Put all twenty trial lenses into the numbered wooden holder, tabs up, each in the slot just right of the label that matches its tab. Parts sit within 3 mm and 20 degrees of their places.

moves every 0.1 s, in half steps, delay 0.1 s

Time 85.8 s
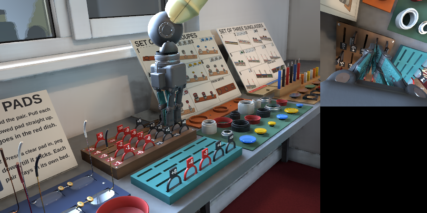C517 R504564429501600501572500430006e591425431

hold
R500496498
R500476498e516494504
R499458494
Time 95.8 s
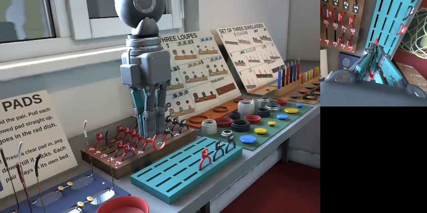C517 R492551383501600500572499430003e581416405

R420492558
R420498558e455536528
R420504558e453542529
R426520553e451544523
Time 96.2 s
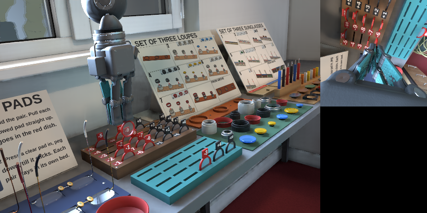C517 R472548397502600500572499430003e569426413

R439538542e450544517
R459544528e459536512
R483538512e476520504
R498528502e488510499
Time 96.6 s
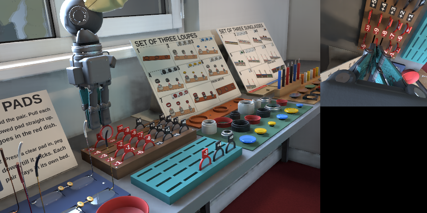C517 R460555405502600500572499430003e561434416

R502522496e492506499
R500516498e494504501
R500508500e498502502
hold
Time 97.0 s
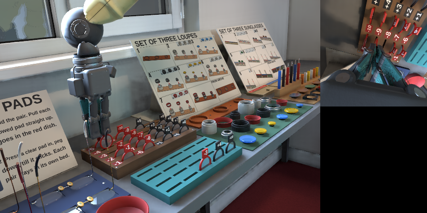C517 R460561405501600501572500431003e558436416

hold
hold
R500514500
R500526500
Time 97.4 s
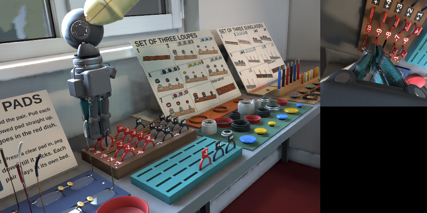C517 R460561405501600501572500431003e558436416

R500522500
R500508500500500500514
R500502500500500500507
hold
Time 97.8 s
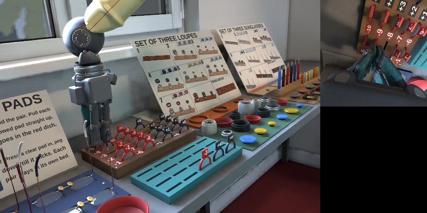C517 R460565405501600501572500431004e557437416

R500500498
R500494498
R500476500
R504456498
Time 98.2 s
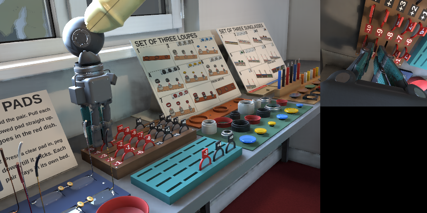C517 R460564405501600501572500431013e557437416

R527452487
R553460473
R570470465
R578478462500500500500
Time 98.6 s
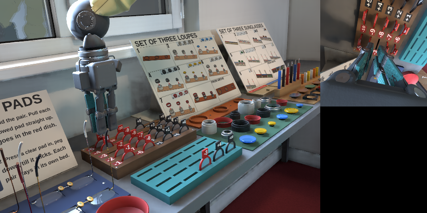C517 R466555402501600501572500430013e564430415

R582488460
R584494460
R584498460e554466487
R584502460e550470487
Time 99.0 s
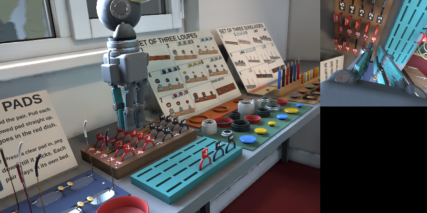C517 R487552393500600501572501430013e580418409

R582506462e546472483
R582510460e544474480
R582516460e538476480
R578520464e530480479
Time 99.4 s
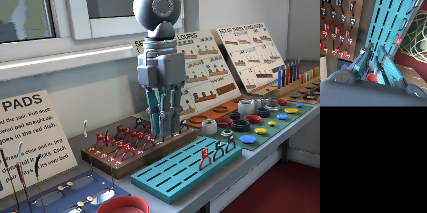C517 R506554385500600501572501430013e590412404

R559520474e518488484
R538522482e503496488
R517538492e479506494
R504550498e458514494
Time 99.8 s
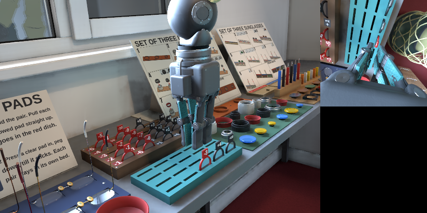C517 R517559380500600501572501430013e590411401

R500536500e468510497
Re490504499
hold
hold
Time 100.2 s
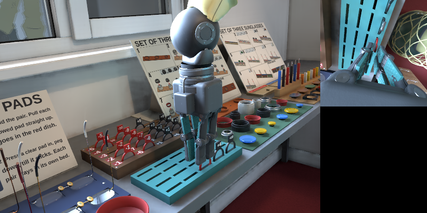C517 R517566380501600501572500430013e586412400

R498500500500500500487
hold
hold
hold
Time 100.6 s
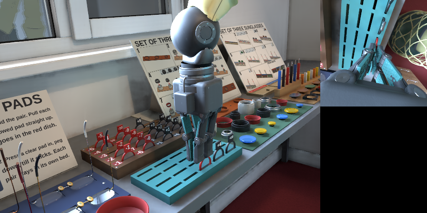C517 R517565380501600501572500430003e586412400

hold
R500494500
R500484500
R500472498
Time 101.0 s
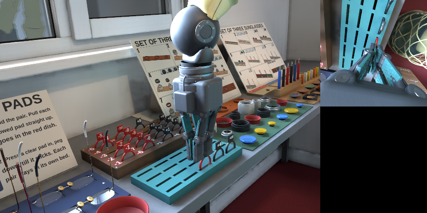C517 R517564380501600501572500430003e588412401

R494462501
R464462514
R429468529
R408474537
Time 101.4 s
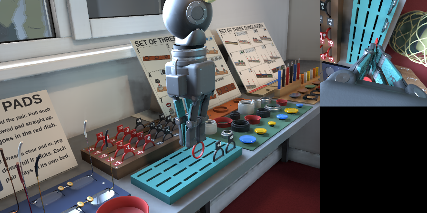C517 R509556383501600501572500430003e589412404

R403476540
R405478541
R403480540
R401482540e450534519
